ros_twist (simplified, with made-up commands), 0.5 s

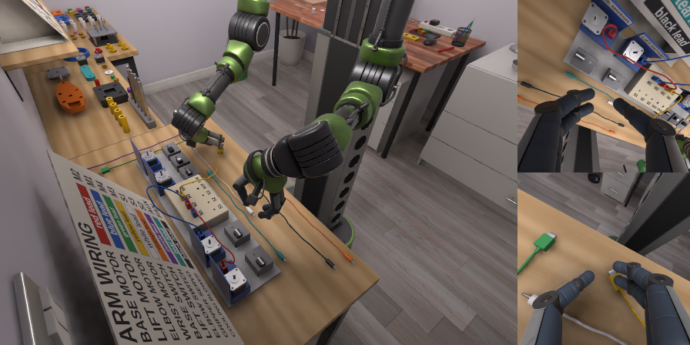R 344 -160 830, -66 -12 -74, -47 84 28, 26, tips 0 -22 146, 12 21 147, -12 21 147. L 463 258 979, 7 -16 -98, 48 -86 18, 26, tips 0 22 145, 12 -21 147, -12 -21 147. Base. Camera 722 606 1502, -43 -57 -70, -81 59 2

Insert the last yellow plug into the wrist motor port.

right_twist: {linear: {x: 0.015, y: 0.053, z: 0.035}, angular: {x: -0.01, y: -0.01, z: 0.32}}
right_gripper: {position: 0.026}
right_thumb: {thumb_x: 0.000, thumb_y: 0.000, thumb_z: 0.000}
right_index: {index_x: 0.000, index_y: 0.000, index_z: 0.000}
right_middle: {middle_x: 0.000, middle_y: 0.000, middle_z: 0.000}
left_twist: {linear: {x: 0.000, y: 0.000, z: 0.000}, angular: {x: 0.00, y: 0.00, z: 0.00}}
left_gripper: {position: 0.026}
left_thumb: {thumb_x: 0.000, thumb_y: 0.000, thumb_z: 0.000}
left_index: {index_x: 0.000, index_y: 0.000, index_z: 0.000}
left_middle: {middle_x: 0.000, middle_y: 0.000, middle_z: 0.000}
cmd_vel: {linear: {x: 0.000, y: 0.000}, angular: {z: 0.000}}
